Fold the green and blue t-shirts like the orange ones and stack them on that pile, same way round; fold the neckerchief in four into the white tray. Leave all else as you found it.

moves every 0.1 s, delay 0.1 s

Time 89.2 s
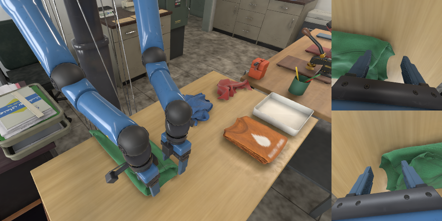C541 R484649327510599502435505576066e421581381 L506650345497599490566495425069e487588428

hold
L500500500500500500507
hold
hold
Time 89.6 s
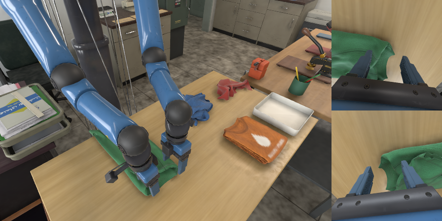C541 R484649327510599502435505576066e421581381 L505649345497599490566495425066e487588428

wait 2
L500499501
hold
L500500501
hold
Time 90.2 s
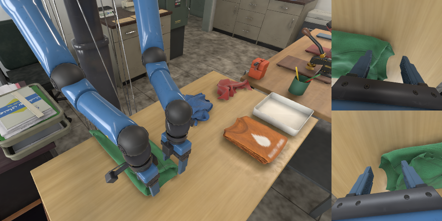C541 R484649327510599502435505576066e421581381 L506649345497599490566495425066e487588428

hold
R501507500501500501500 L500507500501500500500
R502514501502500503500 L500514500503501501500
R502517501502500504500 L500517500504501502500
R502517500502499504500 L501517499504500503500
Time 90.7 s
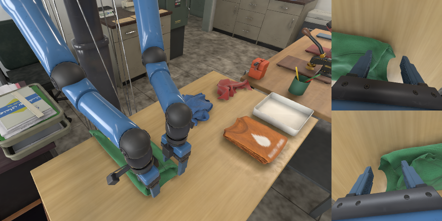C541 R484652327508600504435502576066e423579379 L506653346496600492566497425066e487587427

R501516501 L500515500503500502500
R501512501 L500512500
R500509501 L499509501
R500506500 L499506500
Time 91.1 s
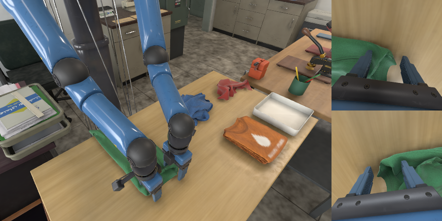C541 R485660327504600506434498575066e428574375 L506660345493600497566502425066e489585423

R499504501 L500504500
R499504500 L500504501
R500504500
hold
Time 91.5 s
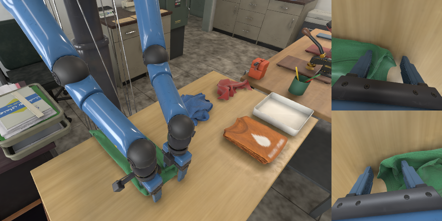C541 R485661327504600506434498575066e429572374 L506661345493600497566502424066e489584422

hold
R499503500500500500493 L500504500500500500493
R499503501 L499504501
hold
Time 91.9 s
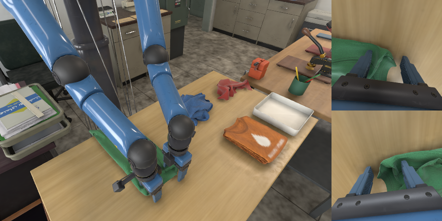C541 R485661327504600506434498575065e429572374 L506661345493600497565502424066e489584422

hold
hold
hold
R500503500500500499492 L500504500499500499492
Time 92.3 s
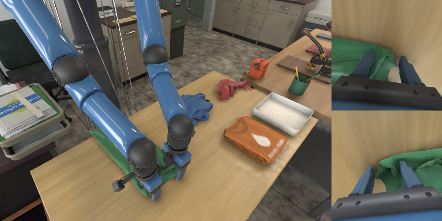C541 R485661327504600506434498575059e429572374 L505661346493600497565503424059e489584422

hold
hold
hold
R500504500500500500490 L500504500499500500490
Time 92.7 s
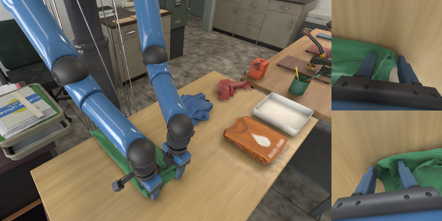C541 R485661328504600506434498575051e429572375 L505661346494600497565502424051e489584422

R499504500500500500490 L500504501499500500490
hold
R500504499500500499503 L500504500500500500503
R500504500500500499494 L500504500500500500494
